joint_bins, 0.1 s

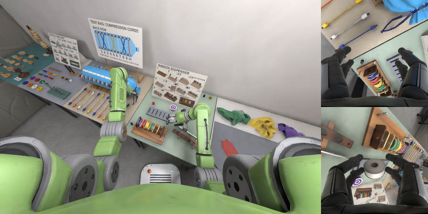R joints 3 -30 49 89 76 -123 -44, 421 -79 133, 14 54 -83, -6 84 54, 52, tips 18 -34 147, 18 34 147, -18 34 147, -18 -34 147. L joints 4 10 47 54 127 135 -108, 585 244 169, 7 5 -100, 60 -80 0, 110, tips 18 63 147, 18 -63 147, -18 -62 147, -18 63 147. Torso joints 808. Base. Head 0 57. Camera 103 0 821, 54 0 -84, 0 -100 0

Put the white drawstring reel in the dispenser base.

122 129 127 130 124 127 121 105 128 128 128 128 128 128 128 128 128 128 128 128 128 128 128 128 128 128 128 223 128 128 128 128 128 128 128 128 128 128 128 128 128 128 128 128 128 128
